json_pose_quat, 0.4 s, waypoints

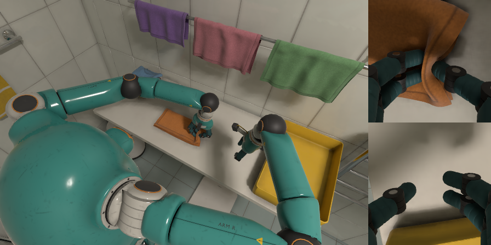R 424 -334 979, 13 26 -96, 99 2 14, 28, tips 0 -23 145, 12 22 146, -12 22 146. L 451 -132 879, 0 16 -99, 10 -98 -15, 6, tips 0 11 142, 12 -13 144, -12 -13 144. Base. Camera -12 -407 1667, 48 37 -79, 58 -81 -2
{"right": {"position": [0.424, -0.334, 0.979], "rotation": [0.046, -0.686, -0.712, -0.141], "gripper": 0.028, "thumb": [0.000, -0.023, 0.145], "index": [0.012, 0.022, 0.146], "middle": [-0.012, 0.022, 0.146]}, "left": {"position": [0.451, -0.132, 0.879], "rotation": [0.078, -0.996, -0.049, -0.002], "gripper": 0.006, "thumb": [0.000, 0.011, 0.142], "index": [0.012, -0.013, 0.144], "middle": [-0.012, -0.013, 0.144]}, "base": [0.000, 0.000, 0.000]}

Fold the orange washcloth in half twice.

{"right": {"position": [0.425, -0.334, 0.979], "thumb": [0.000, -0.024, 0.145]}, "left": {"position": [0.452, -0.129, 0.877], "rotation": [0.077, -0.996, -0.050, -0.001], "gripper": 0.000, "thumb": [0.000, 0.003, 0.140], "index": [0.012, -0.005, 0.143], "middle": [-0.012, -0.005, 0.143]}}
